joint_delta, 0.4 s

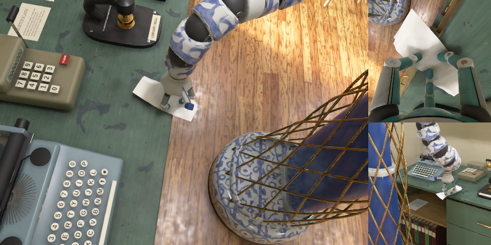R joints -39 1 18 23 35 -32 41, 558 -29 795, 1 0 -100, 100 0 1, 37, tips 0 -26 147, 23 13 147, -23 13 146. Torso joints 829. Camera 575 457 1664, -6 -43 -90, -99 -11 12

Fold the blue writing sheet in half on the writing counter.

R441455502528344553638501i501500500m499500501
